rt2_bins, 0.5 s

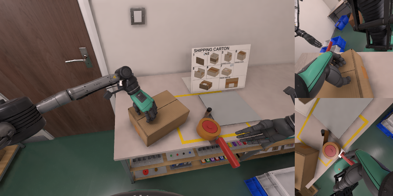R 329 -382 978, -5 89 -45, 32 -41 -85, 96, tips 15 -12 123, 21 106 124, 4 106 125, -12 106 122, -28 104 102. L 427 18 951, 6 -4 -100, 64 77 1, 44, tips 15 -17 124, 21 -76 126, 4 -76 125, -12 -76 122, -27 -79 109. Base. Head 0 45. Camera 90 0 1429, 69 0 -72, 0 -100 0

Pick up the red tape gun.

0 128 128 128 128 128 128 0 128 128 128 128 128 128 128 128 128 128 128 128 128 128 128 128 128 128 128 128 128 139 128 128 128 128 128 128 128 128 128 128 128 128 128 128 128 128 128 128 128 128
